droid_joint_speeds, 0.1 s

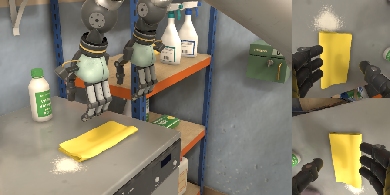R joints 122 -14 -112 71 -72 20 0, 589 124 1002, 32 -3 -95, -94 9 -33, 59, tips 0 -39 145, 23 38 147, 0 38 146, -23 37 147. L joints -43 136 46 104 -61 14 -40, 609 299 1002, 33 -3 -94, 94 -9 33, 59, tips 0 39 145, 23 -38 146, 0 -38 147, -23 -38 147. Torso joints 651. Camera 80 813 1293, 51 -78 -35, -83 -55 0

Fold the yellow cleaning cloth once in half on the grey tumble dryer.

done
